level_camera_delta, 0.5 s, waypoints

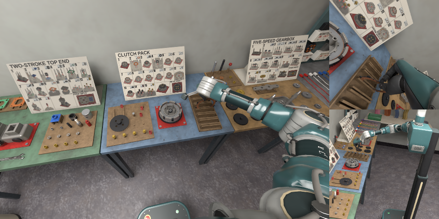R 219 587 523, 38 92 4, -13 1 99, 0, tips 15 38 125, 17 50 125, 6 44 70, -10 40 62, -21 39 56. Base. Head -11 53. Camera 1523, 0 80 60, 100 0 0

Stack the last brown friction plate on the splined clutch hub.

R486413492500483483500t501511496i501495498m500500495r500501496l500500497
